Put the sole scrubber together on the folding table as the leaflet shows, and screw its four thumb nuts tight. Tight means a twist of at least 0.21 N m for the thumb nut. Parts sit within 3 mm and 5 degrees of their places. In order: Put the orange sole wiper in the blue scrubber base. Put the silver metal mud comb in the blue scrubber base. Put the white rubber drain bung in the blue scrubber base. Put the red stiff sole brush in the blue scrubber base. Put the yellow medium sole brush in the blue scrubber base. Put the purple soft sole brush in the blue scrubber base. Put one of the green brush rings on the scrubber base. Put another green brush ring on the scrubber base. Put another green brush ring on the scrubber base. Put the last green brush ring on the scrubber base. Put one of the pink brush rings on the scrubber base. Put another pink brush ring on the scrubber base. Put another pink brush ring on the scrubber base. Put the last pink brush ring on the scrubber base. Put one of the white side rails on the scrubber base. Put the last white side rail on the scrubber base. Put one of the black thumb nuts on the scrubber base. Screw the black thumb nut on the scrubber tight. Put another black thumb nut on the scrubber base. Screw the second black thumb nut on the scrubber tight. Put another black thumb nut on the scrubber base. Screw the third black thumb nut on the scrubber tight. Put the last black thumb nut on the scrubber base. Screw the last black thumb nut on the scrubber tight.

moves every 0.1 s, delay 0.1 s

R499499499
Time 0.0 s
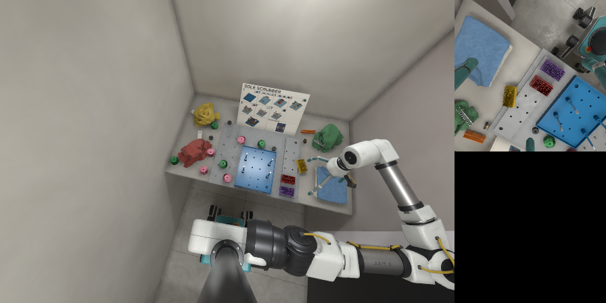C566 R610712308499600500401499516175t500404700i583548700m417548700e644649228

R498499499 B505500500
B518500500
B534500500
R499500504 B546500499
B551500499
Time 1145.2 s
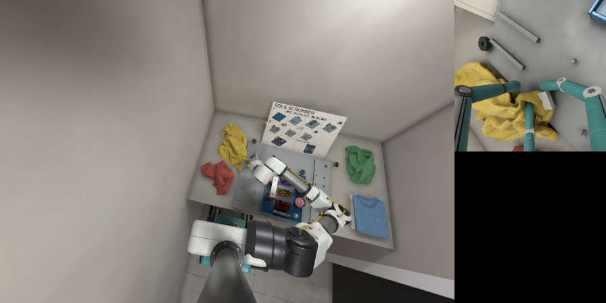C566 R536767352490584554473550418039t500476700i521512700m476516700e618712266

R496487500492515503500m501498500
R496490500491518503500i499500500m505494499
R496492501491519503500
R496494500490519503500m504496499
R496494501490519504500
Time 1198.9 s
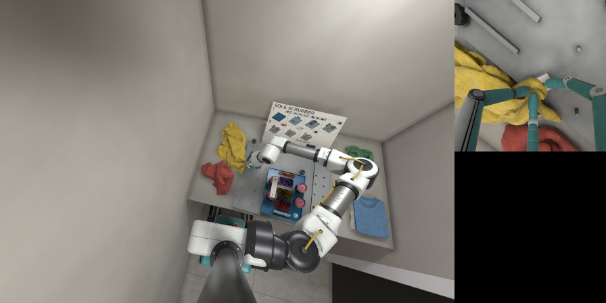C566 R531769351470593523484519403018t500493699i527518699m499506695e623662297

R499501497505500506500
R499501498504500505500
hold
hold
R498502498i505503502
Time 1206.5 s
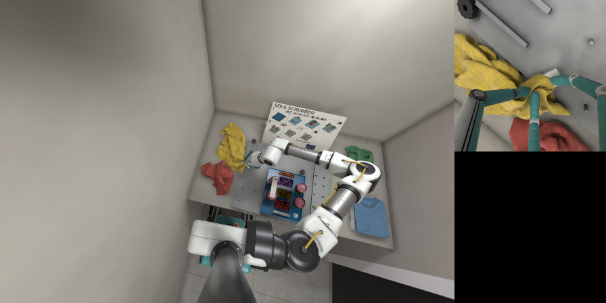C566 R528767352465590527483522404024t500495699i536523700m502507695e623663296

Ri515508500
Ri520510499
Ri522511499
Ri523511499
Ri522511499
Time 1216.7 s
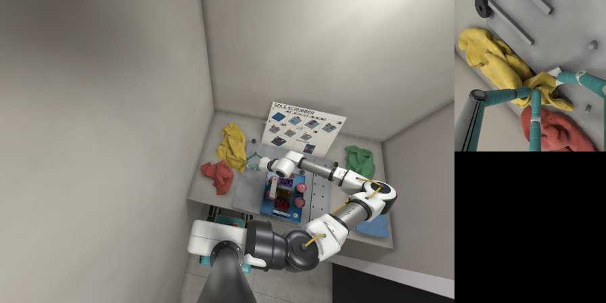C566 R530763352446573542476535409032t500496699i546528699m506507694e634667279

R494500501i514509501
R493500501i516511500
R493500501i519512499
R493500501i522513498
R493500501i522513497
Ri522512497
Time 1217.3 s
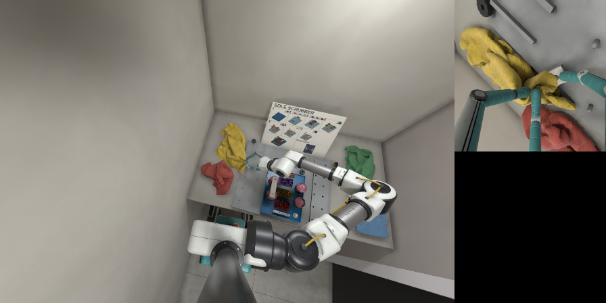C566 R529762352446572542476535409035t500496699i549530699m508506693e633667279

R494501501
Ri516510499
Ri512508500
Ri508506501
Ri504504502
Ri501502503
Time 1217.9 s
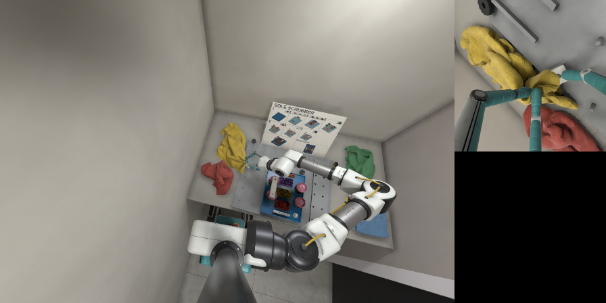C566 R529762353446573542476535409036t500497698i551531698m509506692e633667279

Ri499501504
Ri498501504
Ri501502503
Ri506505501
Ri513507498
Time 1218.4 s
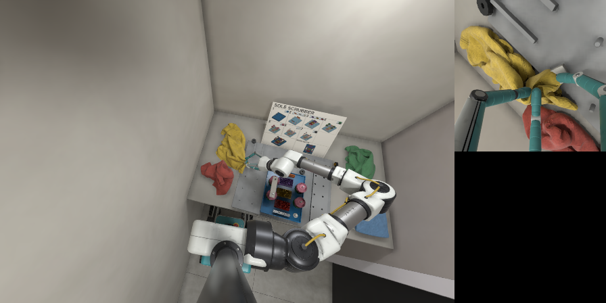C566 R528763352445572542476535409031t500497698i544528702m509506692e633668279

Ri515507496
Ri513506496
Ri515506496
Ri519509497
Ri521510498
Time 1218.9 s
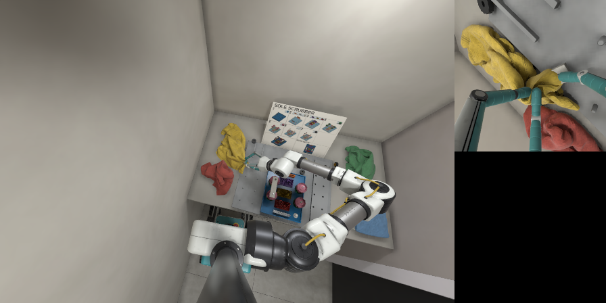C566 R528762352445571543475535410035t500497698i549529697m510506692e634668279

R498499499i515508500
Ri509506501
Ri504504502
Ri499502503
Ri496501504
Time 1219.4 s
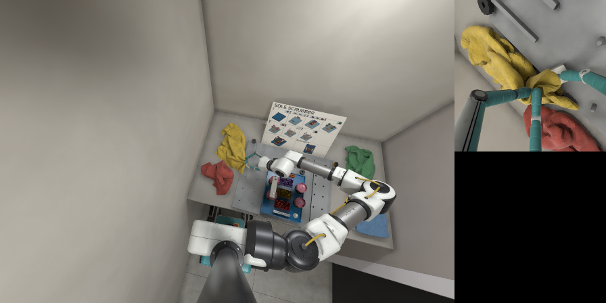C566 R528762352445572543475535410035t500497698i550530698m510506692e634668279

Ri495501504
Ri499503503
Ri506505502
Ri514508499
Ri518509497
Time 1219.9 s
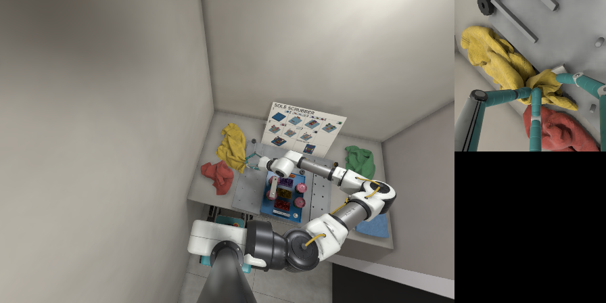C566 R528762352445572543476535410031t500497698i544528702m510506692e634668279

Ri516507496
Ri516506496
Ri518507496
Ri521509497
Ri518509499
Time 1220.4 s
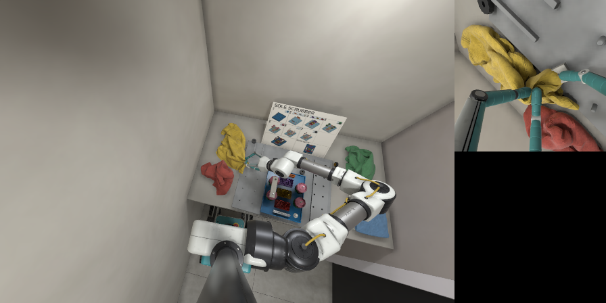C566 R528762352445571543475535410036t500497698i551530697m510506692e634668279

Ri511507501
Ri504505502
Ri499503503
Ri496503504
Ri494502504
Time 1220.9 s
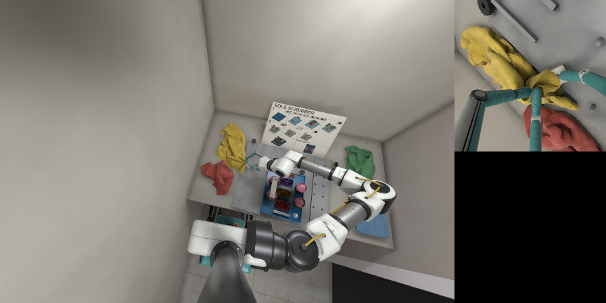C566 R529762352445572543476535410034t500497698i548529699m510505692e634667279

Ri497503503
Ri505505502
Ri513506500
Ri520508497
Ri519504496
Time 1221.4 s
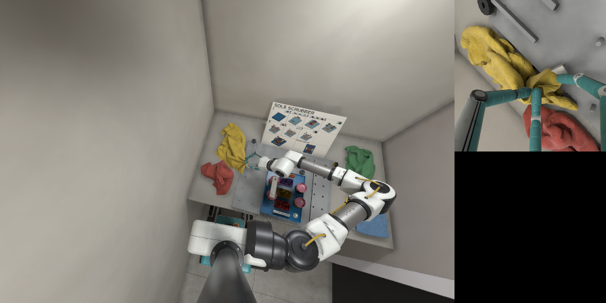C566 R528762352445572543476535410032t500497698i544530701m510506692e634668279

Ri518502496
Ri521503496
Ri522507497
Ri518508499
Ri510509501
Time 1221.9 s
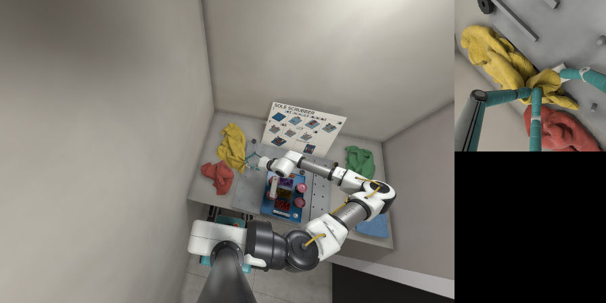C566 R528762352445572543475535410037t500497698i553528697m510505692e634668279

Ri502509502
Ri496509503
Ri492509504
Ri491509503
Ri498507503
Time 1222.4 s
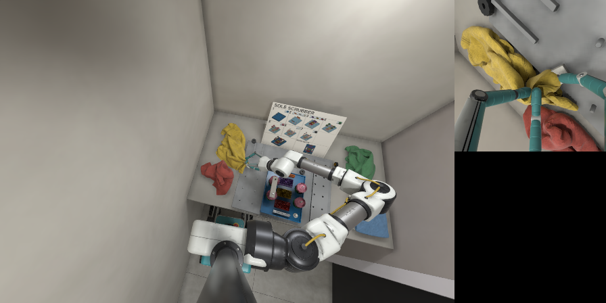C566 R528762352445572543476535410032t500497698i541534701m510505692e634668279

Ri510504501
Ri521499499
Ri526494497
Ri524493496
Ri523493495
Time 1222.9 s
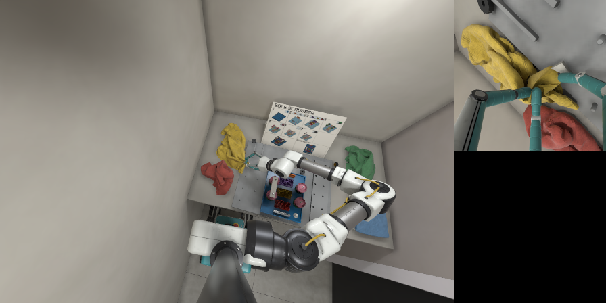C566 R528762352445571543475535410034t500497698i550526699m510505691e634668279

Ri521501496
Rt500511495i521506498m503487493
Ri512511500
Ri505515501m503487493
Ri498519502
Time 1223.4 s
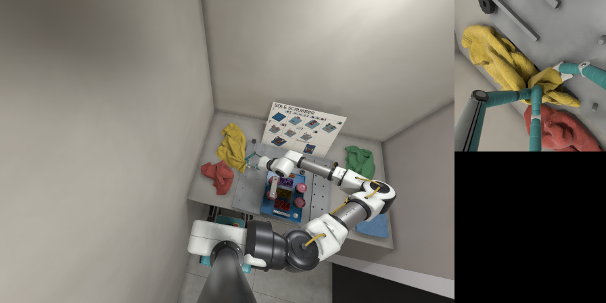C566 R528762353445571543475535410041t500502696i559522697m515501686e634668279

Ri495518503
Ri492515503
Ri499508503
Ri509500502
Ri520491499
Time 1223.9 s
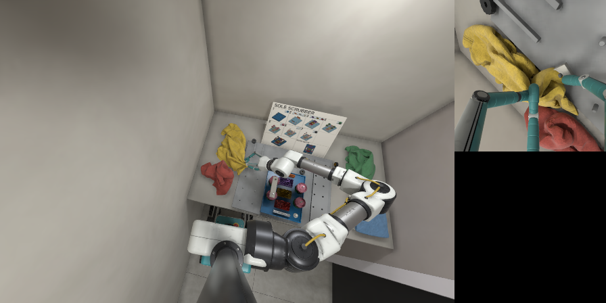C566 R528762353445571543476535410039t500504695i546537701m516497684e634667279

Ri525493497
Ri524493495
Ri522494494
Ri520499494
Ri515507497
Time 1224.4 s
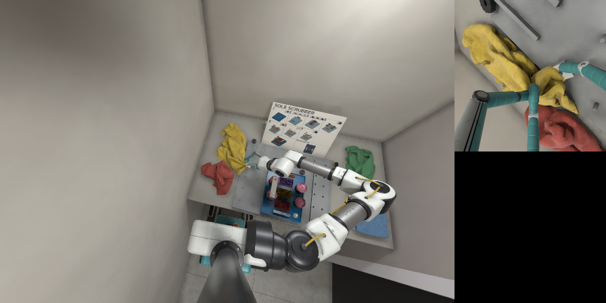C566 R528762353444571543475535410044t500504695i562519697m516497684e634668279

Ri507519500
Ri497518503
Ri491515504
R498503496500500501500i486513505
R498502497501500502500i487512504
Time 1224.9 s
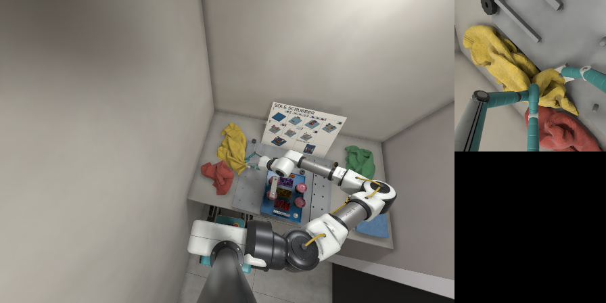C566 R528762353445571543476536410040t500504695i551531700m516497684e634667279

R499501497502500504500i495508503
R499499497503500505500i509500501e504498494
R500499496504500506500i523492497
R501499496505500506500i521491496
R501500497505500506500i518490494e502489500
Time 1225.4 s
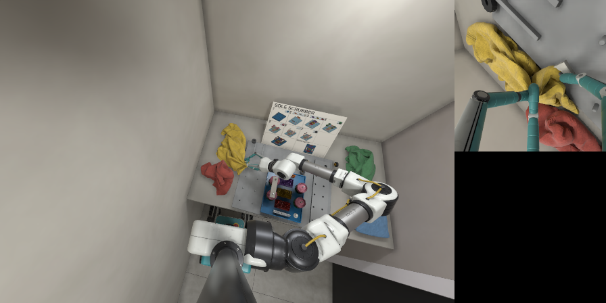C566 R529761352440566545474538411040t500504695i553527700m516497684e635667276

R501500497505501506500i519492493e498480510
R500500497504501505500i519498495
R500499497504501504500i515507499
R500500496503500503500i499515503
R499501496i490514505
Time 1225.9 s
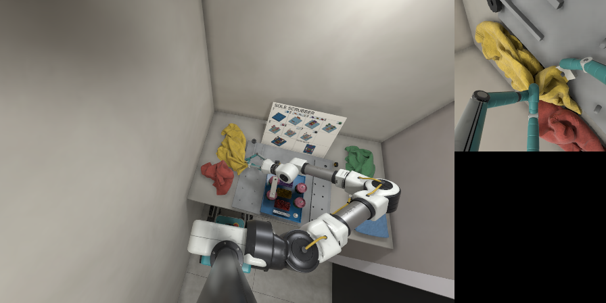C566 R530761353437560549471541413045t500504695i565519695m516497684e635662279

R497501496501500502500i485511506
Ri484511505
R497500497i490511503
Ri499508501
Ri510498498
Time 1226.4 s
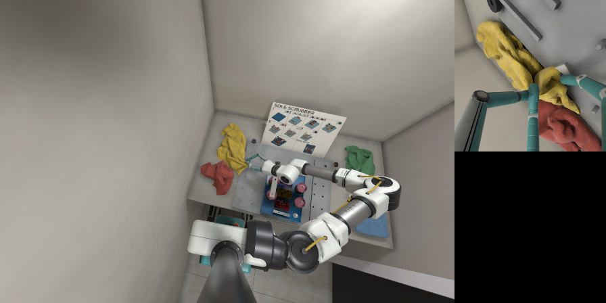C566 R530761352435558550470541414039t500504695i544538702m516497684e634660281

Ri516490496
Ri517489494
Ri517490493
R497499499500500499500i518493494
R497497499498500497500i515499498e503503495
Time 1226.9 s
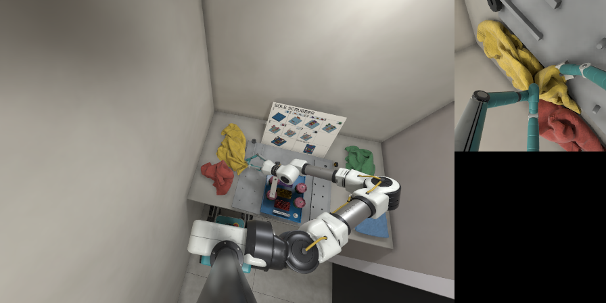C566 R530761352435558550470541414044t500504695i562520695m516497684e634660281

R496494499496500495500i503506503
R496491498494500493500i486512506
R496489498493499491500i483511506e503505491
R496490498493497489500i482510505
R497493497492495487500i498503501
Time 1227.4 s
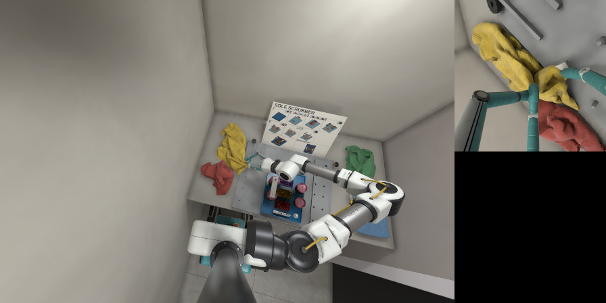C566 R530758351441567545475537411040t500504695i550532701m516497684e635662277

R498496497491494486500i505500499
R499498498491494486500i508498498
R499499498492494488500
R499499498493494489500i502500499
R499499498494495491500
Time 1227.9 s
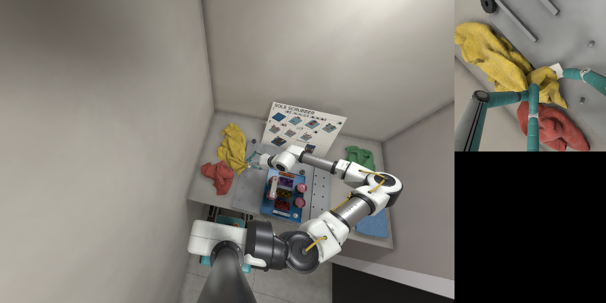C566 R531759350451581532488530405043t500504695i555532700m516497684e632657285

R500499498495496492500i501500500
R499499498496497494500
R499499499497498495500
hold
hold
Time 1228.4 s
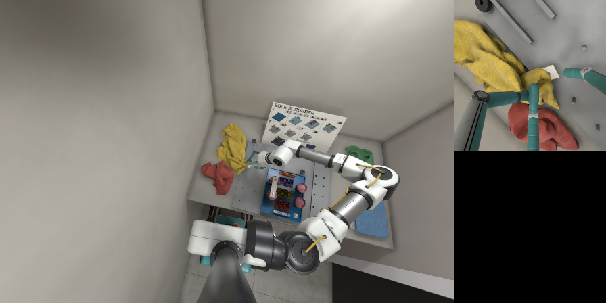C566 R532759349457587525495525403044t500504695i556532700m516497684e629654289

R499499499
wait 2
Rt500483504i484491500m484503509
Rt500484503i477487500m478507511
Rt500484503i479488500m478508511
Rt500485501i482490500m478511508
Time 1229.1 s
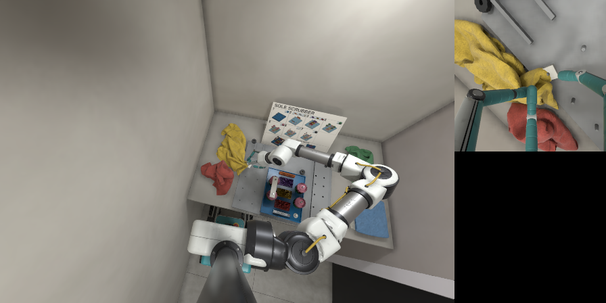C566 R532759349457587525495525403030t500491698i543525700m505499690e629654289

Ri485491500m482510505
hold
hold
Rm498501501
hold
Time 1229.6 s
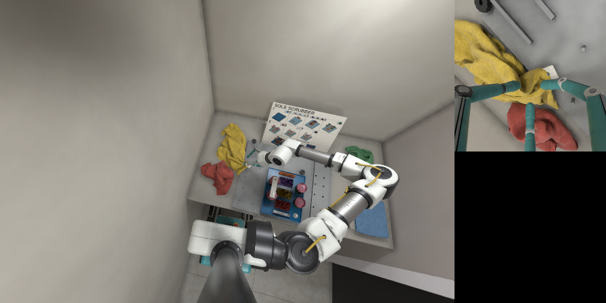C566 R532759349457587525495525403036t500476699i521512700m479512700e629654289

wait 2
R498499499e505515491
Re507526485
Re509534481
Re507534481
R499500499500500500500e506534481
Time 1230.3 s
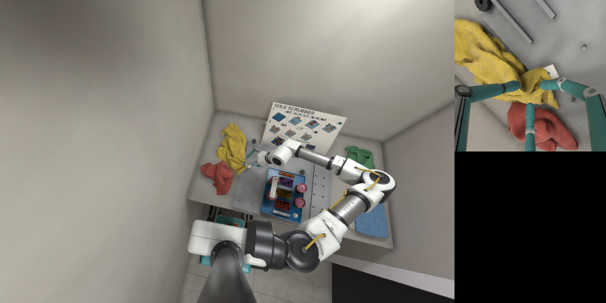C566 R532759349457587524495525403036t500476699i521512700m479512700e631660286

R499499499e504533482
Re503533482
Re502533482
Re500533482
Re499532483
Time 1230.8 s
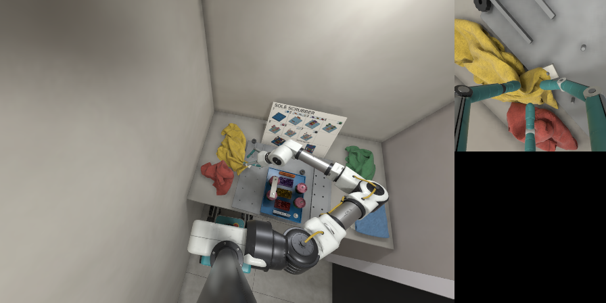C566 R532759349457587524495525403036t500476699i521512700m479512700e632673280

Re497532483
Re497528485
hold
hold
hold
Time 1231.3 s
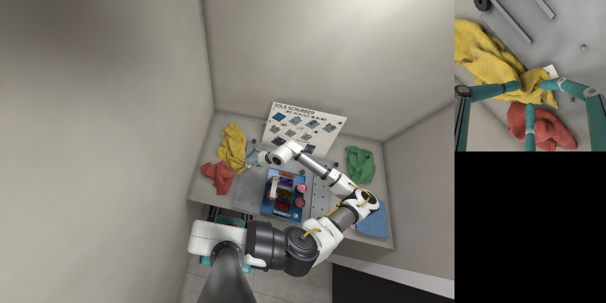C566 R532759349457587524495525403036t500476699i521512700m479512700e630686275

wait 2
R499499500500498498500
R499500500499496497500
R498501500498493494500
R498502500497491493500
R497502500497490491500
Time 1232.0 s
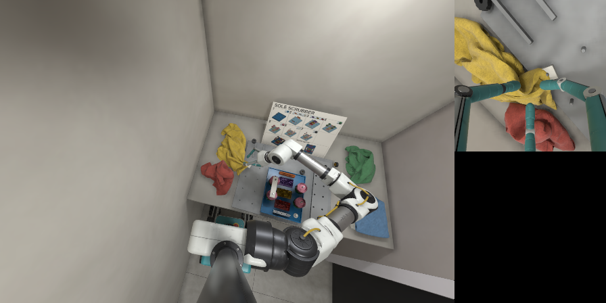C566 R532759349459589521501524403036t500476699i521512700m479512700e629686278

R497503500496489490500
R496502500496488489500
R496503501496487488500
R496502501496488489500
R497503500497489490500
